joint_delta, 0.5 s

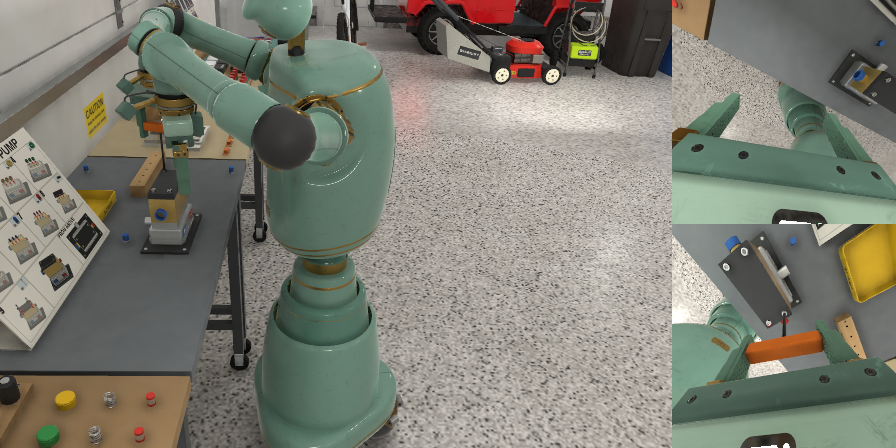R joints 121 22 -92 110 -103 108 -6, 394 -42 1086, 0 0 -100, 86 -52 0, 79. L joints 141 65 -104 128 -103 122 -156, 350 271 1122, 0 0 -100, 5 -100 0, 110. Torso joints 296. Base. Camera 331 1276 1567, -24 -84 -49, -97 25 4

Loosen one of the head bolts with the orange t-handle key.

R510501507496508509495490 L501502501503500501501500 B500500500
